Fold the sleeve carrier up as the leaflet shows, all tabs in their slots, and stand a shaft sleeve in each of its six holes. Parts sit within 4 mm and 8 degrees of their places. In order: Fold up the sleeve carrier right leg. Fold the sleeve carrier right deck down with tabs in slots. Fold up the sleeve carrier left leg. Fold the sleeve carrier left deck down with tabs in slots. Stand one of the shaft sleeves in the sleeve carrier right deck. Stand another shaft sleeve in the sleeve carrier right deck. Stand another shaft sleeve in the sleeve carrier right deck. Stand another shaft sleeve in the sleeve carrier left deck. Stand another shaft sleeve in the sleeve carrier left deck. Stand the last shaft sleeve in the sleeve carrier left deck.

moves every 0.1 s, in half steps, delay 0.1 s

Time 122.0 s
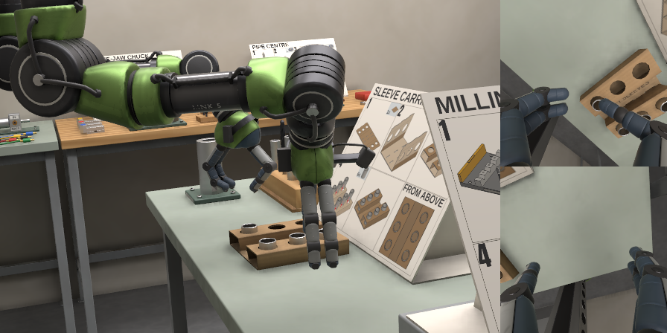C512 R518581498500600500505500400126t500425645i512574647m488574647e435518501 L490584599499600502589502455039t500529630i512473630m488472630e388518602

L464466628500474500500
L465464630502476499500
L464466628502474499500
L463466631502474499500
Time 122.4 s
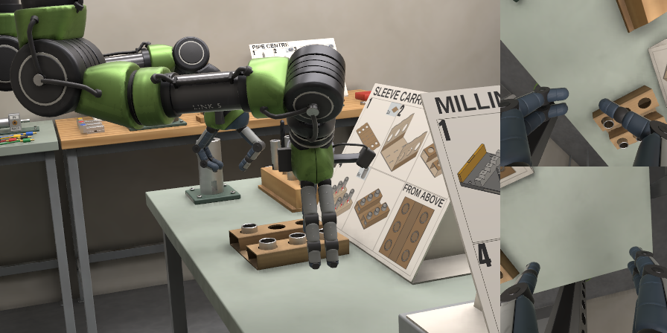C512 R518581498500600500505500400126t500425645i512574647m488574647e435518501 L485579617499600501594501466039t500529630i512473630m488472630e386518600

L463466631500474500500
L465466630500476500500
L465466630500476500500
L465466630500476500500
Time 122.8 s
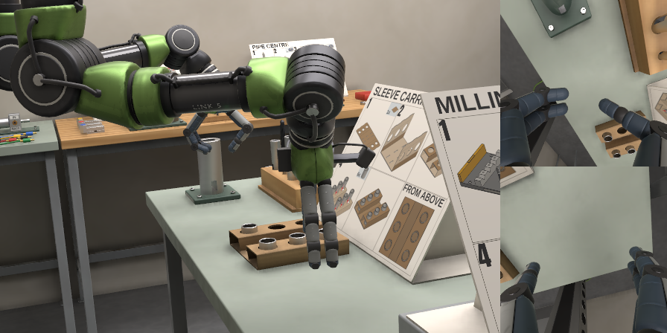C512 R518581498500600500505500400126t500425645i512574647m488574647e435518501 L480573638500600501598500480039t500529630i512473630m488472630e387518599

L465464630502474499500
L463466631500474500500
L464466628500474500500
L468468619500478500500
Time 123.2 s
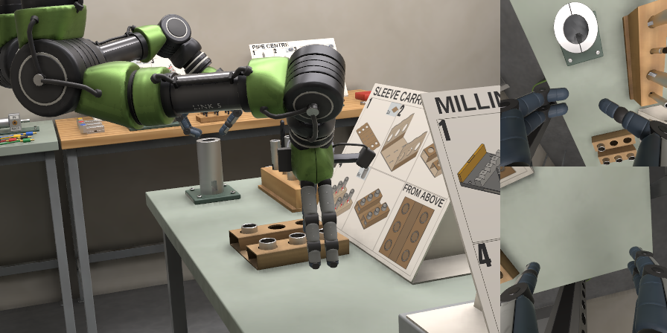C512 R518581498500600500505500400126t500425645i512574647m488574647e435518501 L474568659500600500600500494039t500529630i512473630m488472630e393518602

L473472601502480499500
L479480567
L488488535
hold
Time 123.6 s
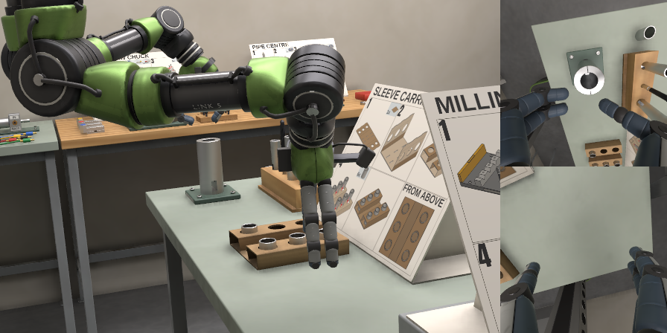C512 R518580498500600499505499400126t500425645i512574647m488574647e435518501 L469563677501600500600499506039t500529630i512473630m488472630e398518609

hold
hold
hold
hold
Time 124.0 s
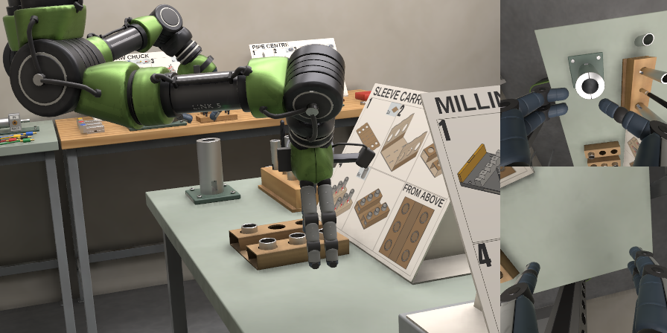C512 R518580498500600499505499400126t500425645i512574647m488574647e435518501 L469563678501600500600499506039t500529630i512473630m488472630e399518609

B502503499
B509510494
B520521487
B530531480
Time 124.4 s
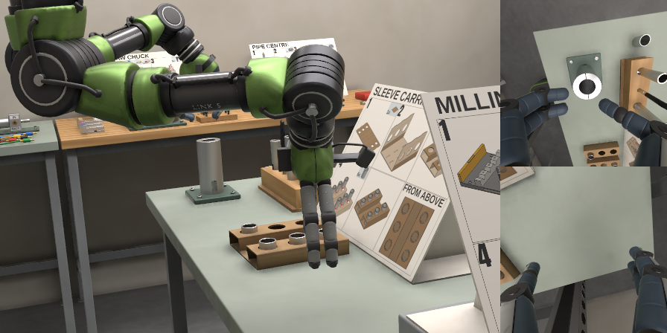C512 R518580500500600500503500400126t500425645i512574647m488574647e436518506 L473562680501600501600499504039t500529630i512473630m488472630e402518614

L504508513 B537538476
B541542473
B542544472
B540541474
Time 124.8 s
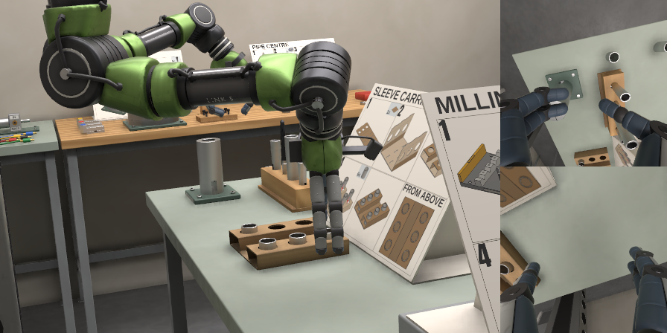C512 R524580515500600499495499400126t500425645i512574647m488574647e442518525 L493563699501600500600499497039t500529630i512473630m488472630e416518636

L496496493500500500500 B534536477
B526527482
B517518488
hold
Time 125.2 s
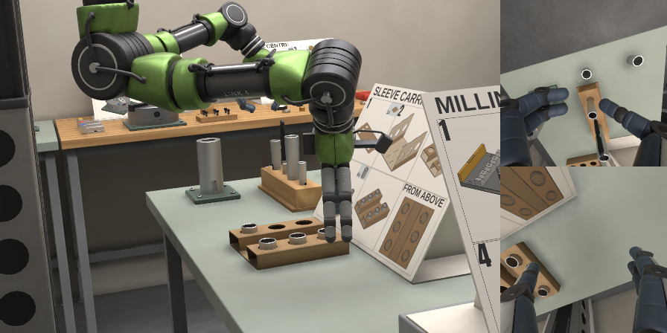C512 R529580524500600499490499401126t500425645i512574647m488574647e447518538 L507564709500600500600500491039t500529630i512473630m488472630e427518650

hold
hold
hold
hold
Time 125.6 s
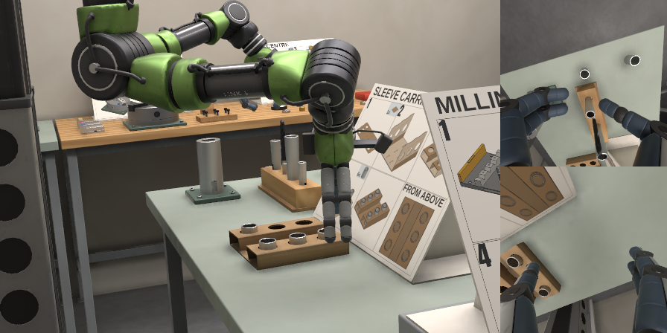C512 R528580522500600500490500401126t500425645i512574647m488574647e447518538 L507563707501600500600499491039t500529630i512473630m488472630e427518650

hold
hold
hold
hold
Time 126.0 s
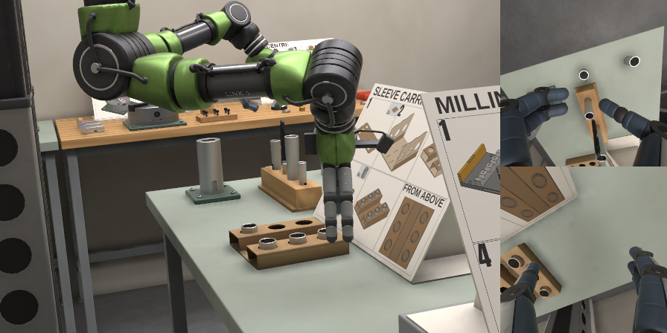C512 R529581523500600499490499401126t500425645i512574647m488574647e447518538 L508563709500600500600500491039t500529630i512473630m488472630e427518651

hold
hold
hold
hold
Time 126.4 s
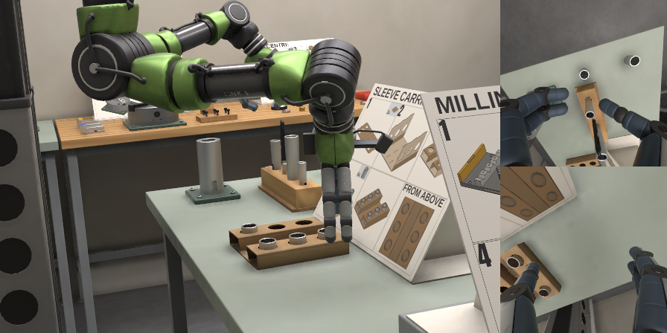C512 R529580523500600500490500401126t500425645i512574647m488574647e447518538 L507563708501600500600499491039t500529630i512473630m488472630e427518651

L500522500
L500546500
L499576498
L501596497
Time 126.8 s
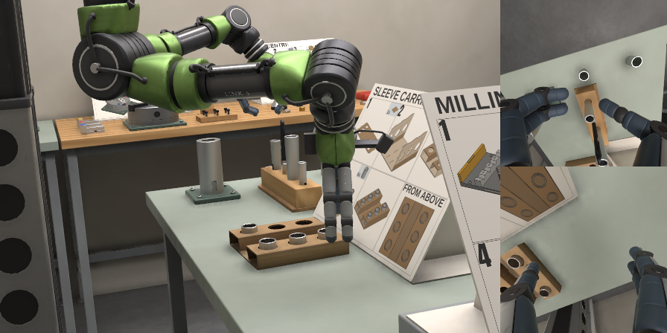C512 R529580523500600499490499401126t500425645i512574647m488574647e447518538 L508569708500600500600500491039t500529630i512473630m488472630e427518650

L501608497500498500500
L503610497
L503592497
L501570497
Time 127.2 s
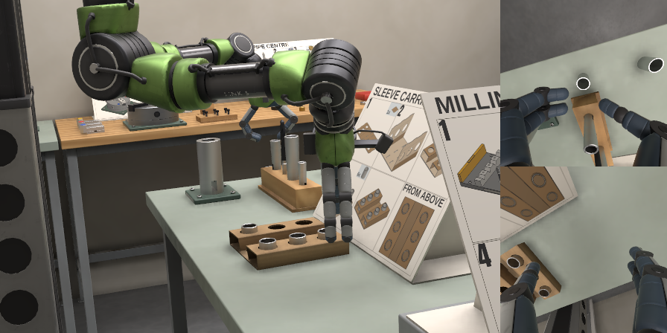C512 R529580523500600500490499401126t500425645i512574647m488574647e447518538 L508584708500600500600500492039t500529630i512473630m488472630e428518651

L499542498
hold
hold
hold
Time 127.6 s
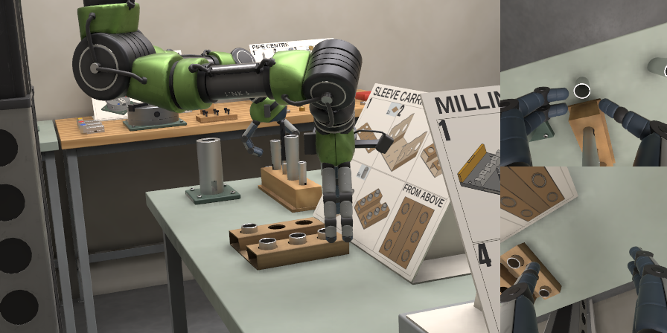C512 R529580523500600499490499401126t500425645i512574647m488574647e447518538 L508592708500600500600500492039t500529630i512473630m488472630e429518652

hold
hold
hold
L499498498
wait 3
L497512499t500497500i500502500m500503500
L496526499t500497499m500502500
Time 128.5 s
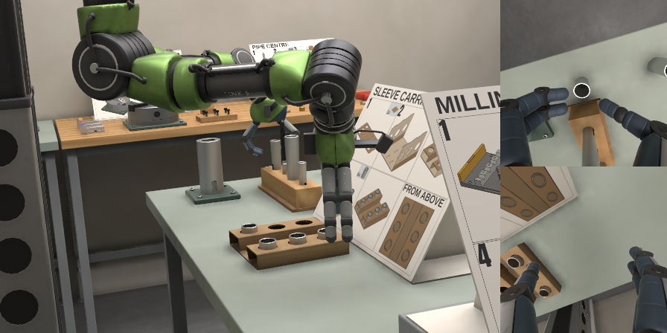C512 R529580523500600499490499401126t500425645i512574647m488574647e447518538 L509592708500600500600500492039t500528630i512473630m488472630e429518652

L496538499t500498500m500502500
L496542501t500498499i500502500m500501500
L498540501500500500500t500500501i500501500
L498536501
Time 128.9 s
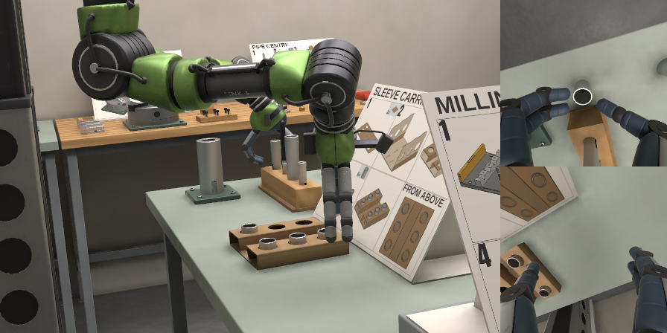C512 R529580523500600499490499401126t500425645i512574647m488574647e447518538 L508598708500600500600500492034t500526629i512475630m488474630e430518653

L497524499
hold
Lt500500499
Lt500495499i500504500m500504500
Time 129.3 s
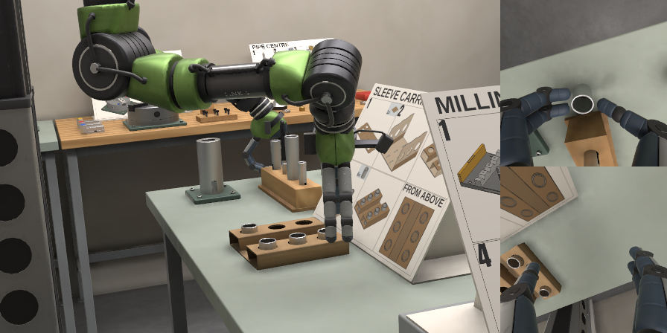C512 R529580523500600499490499401126t500425645i512574647m488574647e447518538 L508602708500600500600500492034t500526630i512475630m488475630e431517654

Lt500494499i500505500m500505500
Lt500495500
Lt500495500i500505500m500505500
Lt500495500i500505500m500505500
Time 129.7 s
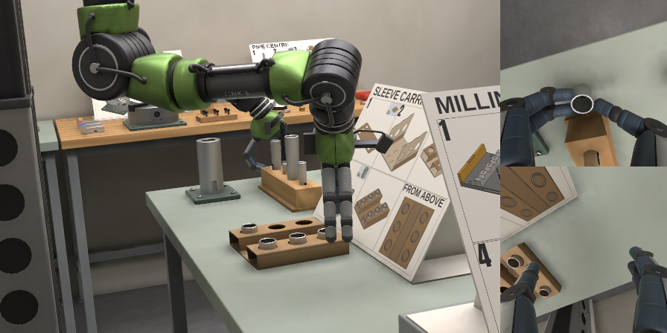C512 R529580523500600499490499401126t500425645i512574647m488574647e447518538 L508602708500600500600500492025t500521629i512480630m488479630e431517654

Lt500501500i500502500m500500501
Lt500498498m500501499
Lt500496497i500502498m500503498
L500496500t500493496i500504498m500505497
L500470500t500494497m500504498
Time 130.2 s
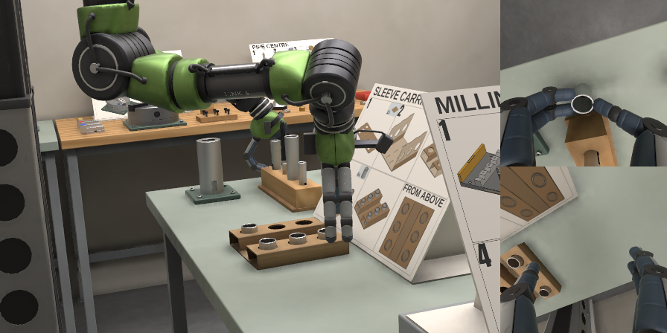C512 R529581523500600499490499401126t500425645i512574647m488574647e447518538 L508602708500600500600500492022t500520629i512481630m488480630e431517654

L500440500t500494498
L498404501m500505498
L498380501
L498364501t500495498
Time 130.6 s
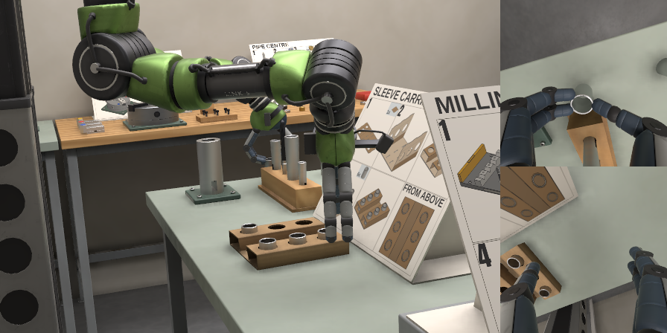C512 R529580523500600499490499401126t500425645i512574647m488574647e447518538 L508592708500600500600500492022t500519628i512481630m488480631e428518651

L497360497
L494362487
L491372471501502502500
L483408438501510502500
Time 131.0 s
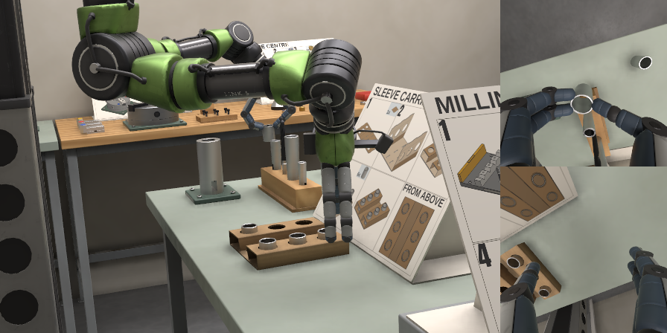C512 R529581523500600499490499401126t500425645i512574647m488574647e447518538 L508570707500600500600500492022t500519629i512481630m488480631e426518649

L475450405499518503500
L466488378499524503500
L463510369499526503500
L463522367500526500500
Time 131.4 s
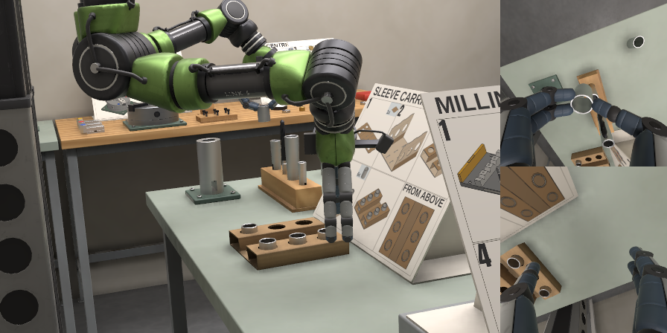C512 R529580523500600499490499401126t500425645i512574647m488574647e447518538 L504562692499600501598501483022t500519629i512481630m488480631e418518642

L465526366500524500500
L467528368500524500500
L469528367498524501500
L475530365498526501500
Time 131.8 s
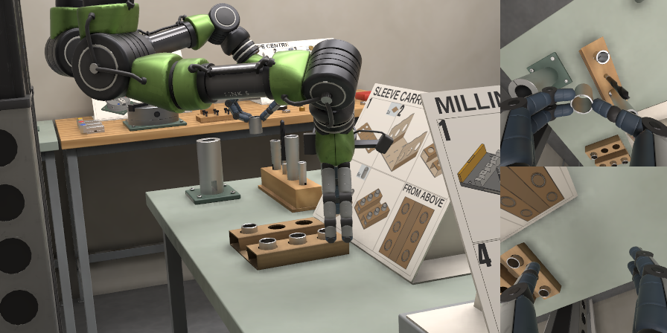C512 R529581523500600499490499401126t500425645i512574647m488574647e447518538 L499566670499600502595502469022t500519629i512481630m488480631e404516637

L481528366498524501500
L487530364500526500500
L493530364498524501500
L502530363498526501500
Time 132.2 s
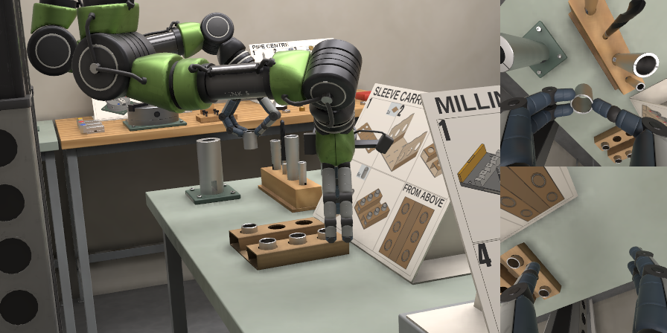C512 R529581523500600499490499401126t500425645i512574647m488574647e447518538 L497571649498600502590503456022t500519629i512481630m488480631e396515642

L508530364498526501500
L514528364498526501500i500505497
L521528364498526501500
L527528364498524501500
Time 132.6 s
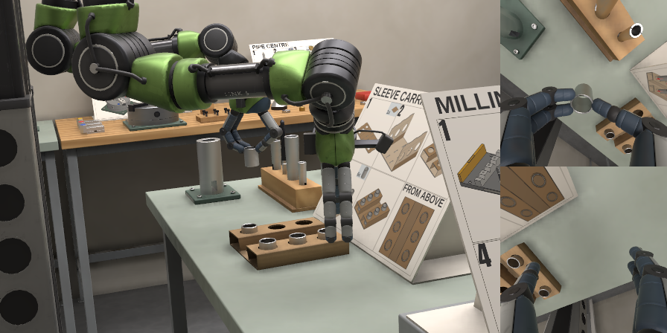C512 R529580523500600499490499401126t500425645i512574647m488574647e447518538 L498576627498600503583503444021t500519629i512481630m488480631e401516649

L529528363498524501500t500496499
L531528363499524503500
L531530365499526503500
L531536371498524501500
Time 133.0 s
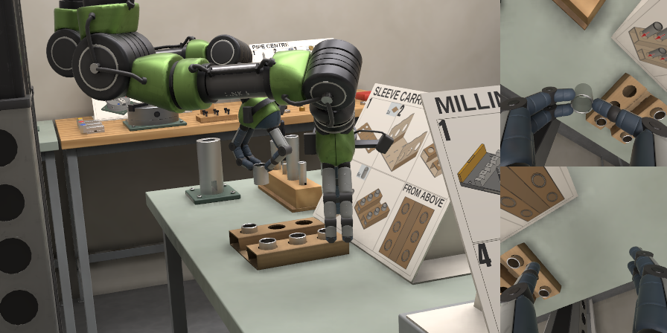C512 R529581523500600499490499401126t500425645i512574647m488574647e447518538 L502580608497600503575504434022t500519629i512481630m488480631e410518649

L526546381498522501500
L518554409
L509554441
L501540470
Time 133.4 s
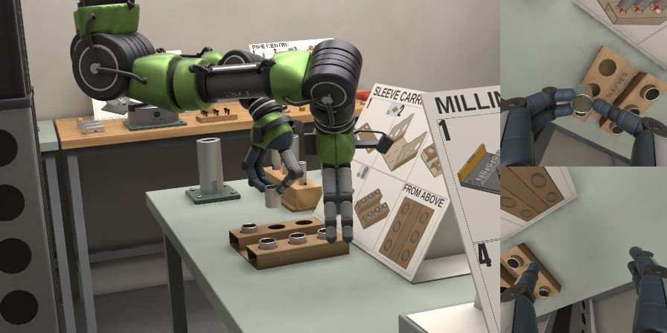C512 R529581523500600500490500401126t500425645i512574647m488574647e447518538 L507588587497600504566505425022t500520629i512481630m488480630e425518643

hold
hold
hold
hold
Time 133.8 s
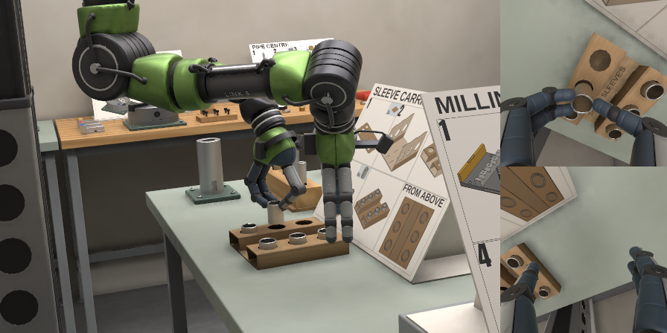C512 R529581523500600500490500401126t500425645i512574647m488574647e447518538 L507592584497600503566505425022t500520629i512481630m488480630e426518642

L502510499499500498500
L502522499497500497500
L502532499
L500536500
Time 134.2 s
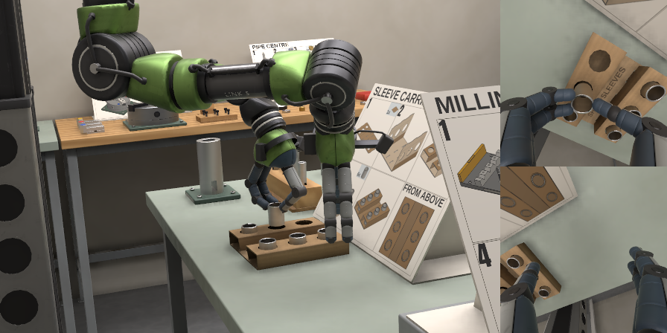C512 R529581523500600500490500401126t500425645i512574647m488574647e447518538 L508594584498600502566503425022t500520629i512481630m488480630e426518642

L500534500499500498500
L498532501t500496499i500503499m500504498
L496524501t500499499i500501499m500501499
Lt500501500i500499500m500499500
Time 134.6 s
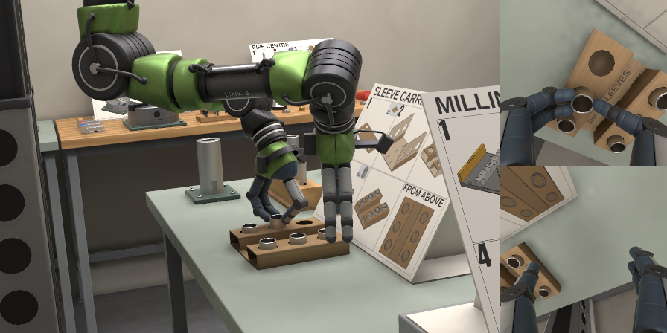C512 R529581523500600500490500401126t500425645i512574647m488574647e447518538 L508599584498600502566503425022t500520629i512481630m488480631e428518641

L498504501t500502500i500498500m500498500
L498496501t500504500i500497500m500497500
L498472501t500506501i500496500m500496500
L499442503t500509501i500493500m500493500
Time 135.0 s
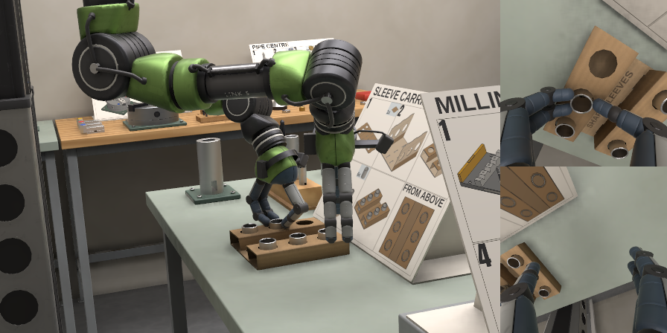C512 R529581523500600500490500401126t500425645i512574647m488574647e447518538 L508601584498600502566502425027t500522629i512478630m488478631e428518641

L503408516500498500500t500506500i500495500m500495500
L506390534500496500500m500497500
L514394565500492500500t500501500
L523410593500488500500
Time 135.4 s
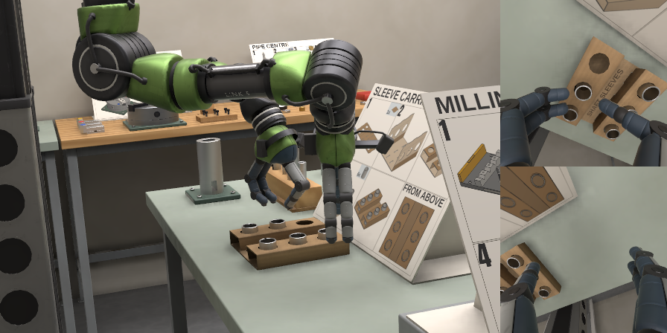C512 R529581523500600500490500401126t500425645i512574647m488574647e447518538 L509587587499600502567502425039t500529629i512473630m488472631e424518644

L529428614500484500500
L532436624500482500500
L533438626502482499500
L533438626502482499500
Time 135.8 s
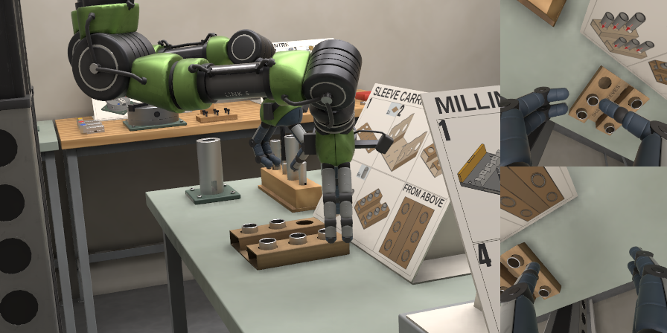C512 R529581523500600500490500401126t500425645i512574647m488574647e447518538 L513576602499600501572502431039t500529629i512473630m488472631e420518645

L532438628502484499500
L532440628502484499500
L534442630502482499500
L534448630502482499500
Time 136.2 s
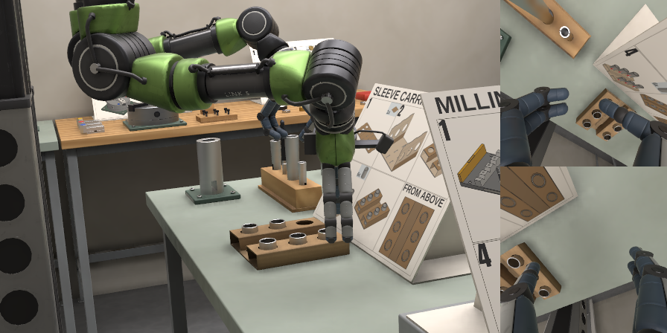C512 R529581523500600500490500401126t500425645i512574647m488574647e447518538 L519565625499600501579501439039t500529630i512473630m488472631e421518645

L535454634502482499500
L535462634500482500500
L536470637500482500500
L536478637502480499500
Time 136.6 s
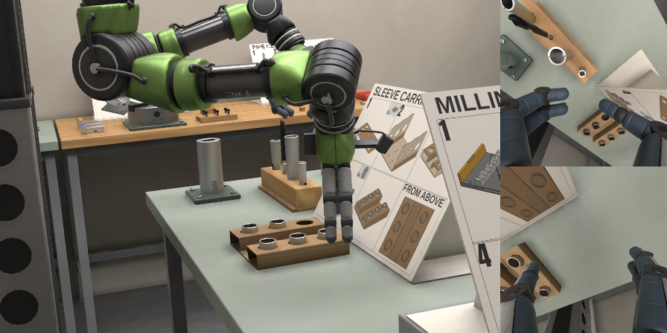C512 R529581523500600500490500401126t500425645i512574647m488574647e447518538 L525558646499600500585501447039t500529630i512473630m488472631e427518646

L537486639502480499500
L535494640502480499500
L535502640502480499500
L534510638502480499500
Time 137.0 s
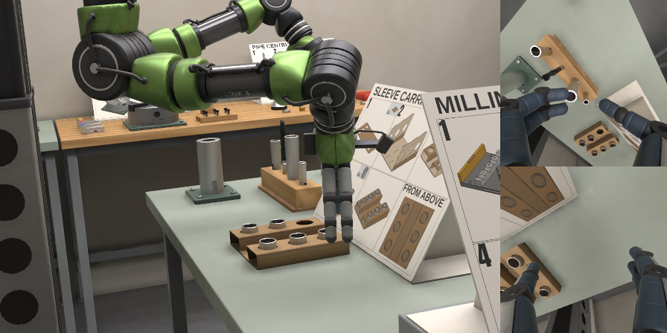C512 R529581523500600500490500401126t500425645i512574647m488574647e447518538 L530556666499600500590501455039t500529630i512473630m488472631e434517649

L536524635501482497500
L534538630501482497500
L532558624501484497500
L530572616502484499500
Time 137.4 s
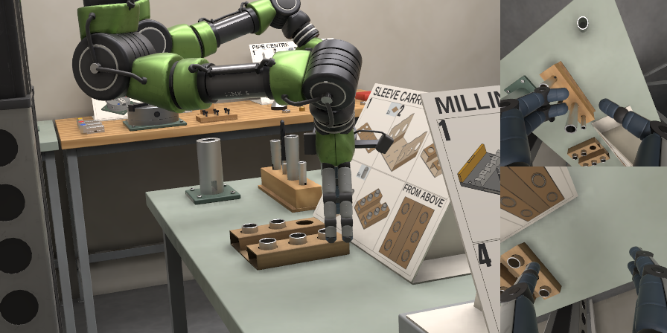C512 R529581523500600500490500401126t500425645i512574647m488574647e447518538 L537560691500600500594500466039t500529630i512473630m488472631e446514658

L527586607502486499500
L525596599502486499500
L524602591501488497500
L522604583501488497500
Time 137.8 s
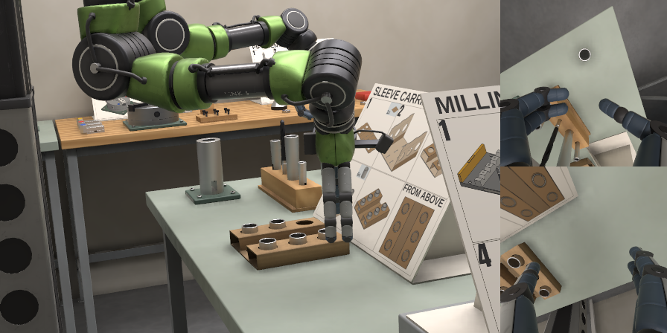C512 R529580523500600500490500401126t500425645i512574647m488574647e447518538 L541572706499600500596501473039t500529630i512473630m488472631e452511665

L515596560
L507580536
L502552512
L499526503502498499500
